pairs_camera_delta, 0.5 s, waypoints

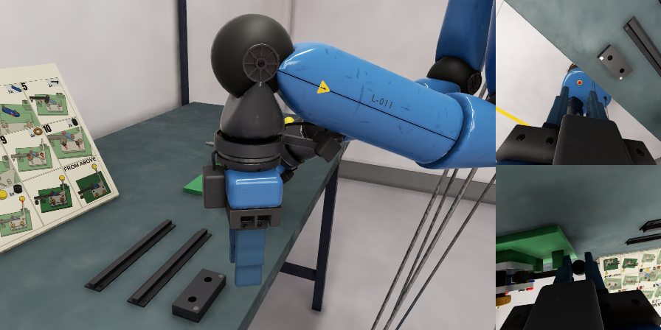R -24 42 781, -70 50 51, -39 33 -86, 22. L -3 110 435, -3 93 37, -17 -37 91, 32. Base. Camera 379, 3 -93 -37

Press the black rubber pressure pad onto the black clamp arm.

R: position x=+1 y=+1 z=-1 rotation rx=+0.0 ry=-0.1 rz=+0.0 grip=+15 | L: position x=+0 y=+0 z=+0 rotation rx=+0.1 ry=+0.0 rz=+0.0 | base forward=+0 left=+0 turn_left=+0.0
